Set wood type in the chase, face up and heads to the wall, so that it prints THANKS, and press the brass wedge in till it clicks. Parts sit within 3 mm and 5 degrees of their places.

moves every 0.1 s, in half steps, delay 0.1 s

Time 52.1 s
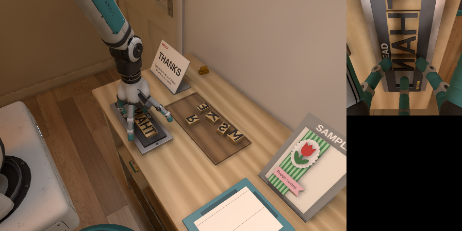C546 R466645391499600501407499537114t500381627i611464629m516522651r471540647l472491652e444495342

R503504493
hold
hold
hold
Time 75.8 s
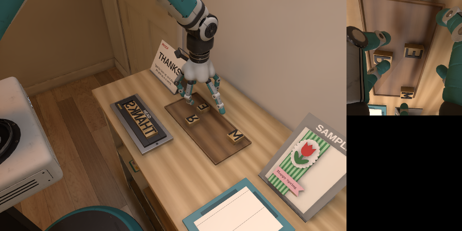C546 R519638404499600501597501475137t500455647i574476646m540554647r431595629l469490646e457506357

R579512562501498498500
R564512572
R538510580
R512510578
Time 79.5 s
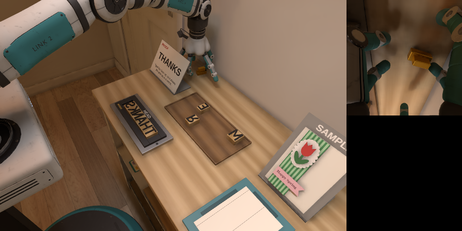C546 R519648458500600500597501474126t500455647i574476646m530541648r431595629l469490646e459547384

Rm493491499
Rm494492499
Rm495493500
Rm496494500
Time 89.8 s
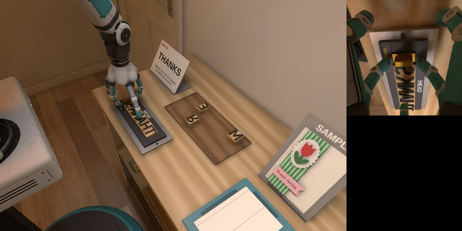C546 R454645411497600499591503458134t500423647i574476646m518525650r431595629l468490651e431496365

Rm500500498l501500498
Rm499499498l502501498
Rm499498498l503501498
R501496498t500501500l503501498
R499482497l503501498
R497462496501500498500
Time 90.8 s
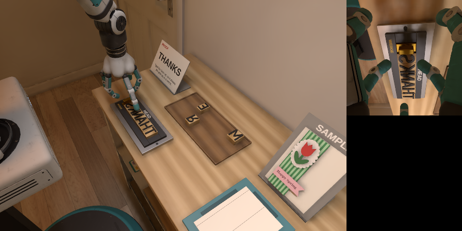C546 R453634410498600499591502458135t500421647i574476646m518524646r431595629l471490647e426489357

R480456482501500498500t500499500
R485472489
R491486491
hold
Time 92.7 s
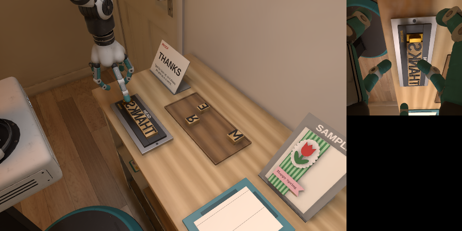C546 R448624407500600500591500458136t500420647i574476646m518524646r431595629l471490647e420484347

done
